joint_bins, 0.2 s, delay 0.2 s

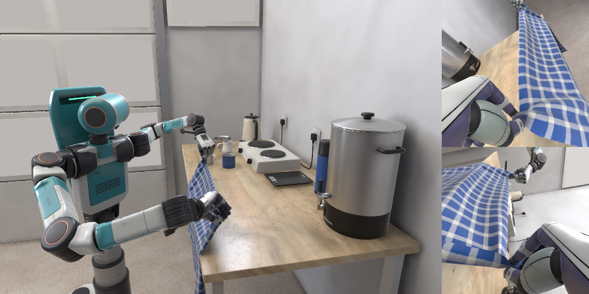R joints 73 22 -52 72 117 -67 -101, 619 50 1012, 39 61 -69, -58 74 34, 0, tips 18 44 122, 21 58 122, 4 48 123, -12 48 120, -28 49 106. L joints 103 134 -79 129 113 -72 -27, 225 463 1015, 0 0 -100, -93 37 -1, 0, tips 18 -49 120, 16 -62 122, 7 -34 72, -8 -28 64, -17 -31 57. Torso joints 343. Camera 1087 -608 1478, -56 78 -28, 82 57 -2

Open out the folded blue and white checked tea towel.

131 122 128 113 131 118 120 1 128 128 128 128 128 128 128 128 128 128 128 128 128 128 128 128 127 126 127 127 130 128 0 128 128 128 128 128 128 128 128 128 128 128 128 128 128 128 128
